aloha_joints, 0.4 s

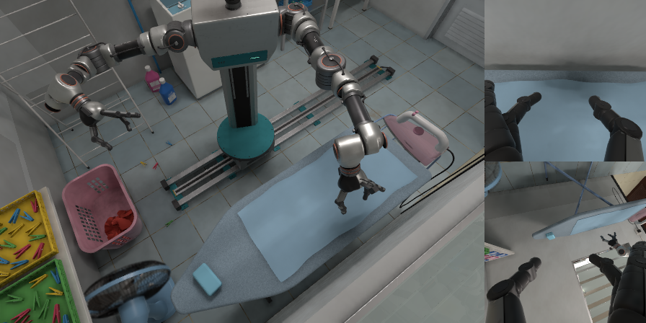R joints 12 84 6 89 -56 67 60, 551 -485 1152, 60 58 -55, -55 80 24, 76, tips 0 -48 145, 23 101 131, 0 46 147, -23 101 131. L joints 96 11 -96 13 -97 67 -63, 875 300 1012, 46 20 -87, 38 -92 -1, 76, tips 0 48 145, 23 -102 129, 0 -46 147, -23 -102 129. Torso joints 649. Base. Camera 1139 -69 1913, -48 1 -88, 13 99 -7
[1.672, 0.190, -1.684, 0.236, -1.693, 1.178, -1.099, 0.60, 0.000, 0.048, 0.145, 0.023, -0.102, 0.129, 0.000, -0.046, 0.147, -0.023, -0.102, 0.129, 0.217, 1.472, 0.100, 1.562, -0.977, 1.169, 1.043, 0.60, 0.000, -0.048, 0.145, 0.023, 0.101, 0.131, 0.000, 0.046, 0.147, -0.023, 0.101, 0.131, 0.649, 0.000, 0.000, 0.000]

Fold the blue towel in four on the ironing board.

[1.671, 0.188, -1.683, 0.230, -1.692, 1.178, -1.102, 0.61, 0.000, 0.047, 0.145, 0.023, -0.102, 0.129, 0.000, -0.047, 0.147, -0.023, -0.102, 0.129, 0.505, 1.112, 0.008, 1.507, -1.024, 1.099, 0.791, 0.61, 0.000, -0.048, 0.145, 0.023, 0.103, 0.128, 0.000, 0.046, 0.147, -0.023, 0.103, 0.128, 0.648, 0.000, 0.000, 0.000]
